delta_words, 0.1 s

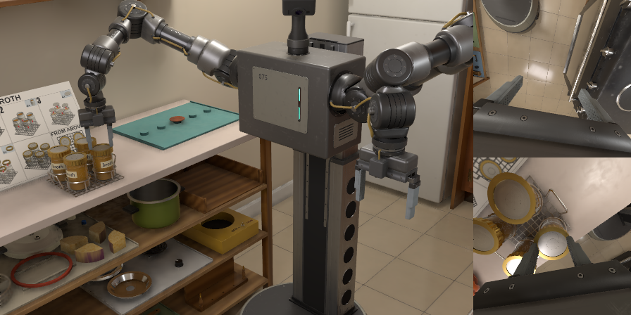R -470 674 1728, 0 100 0, 94 0 33, 55. L 293 574 1069, -1 100 0, 70 0 -71, 110. Base. Camera 801, -1 39 92, 100 4 0

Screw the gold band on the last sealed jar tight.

R left 3 down 23 away 4 cw 28 L down 2
